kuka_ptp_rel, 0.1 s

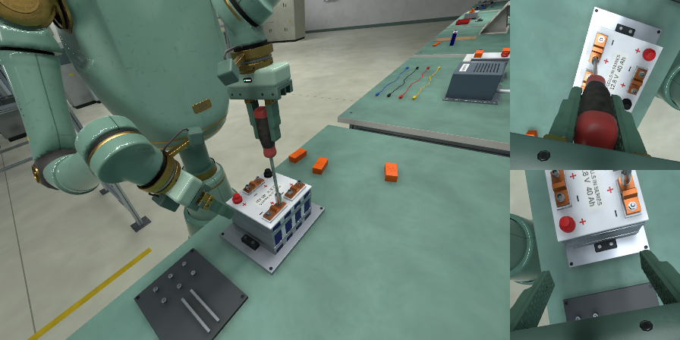R joints 5 19 -8 113 96 -127 -20, 346 -170 200, 1 50 -86, 100 -1 0, 94. L joints 95 4 -108 92 -115 86 157, 402 -36 308, 7 0 -100, -100 -7 -7, 29. Torso joints 526. Base. Camera 680 -335 504, -61 55 -57, 73 66 -15

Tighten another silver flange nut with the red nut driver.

L: PTP_REL {A1 0.34, A2 -0.38, A3 -0.42, A4 -0.38, A5 0.52, A6 -0.25, A7 -3.85}
L: GRIP(19.9)
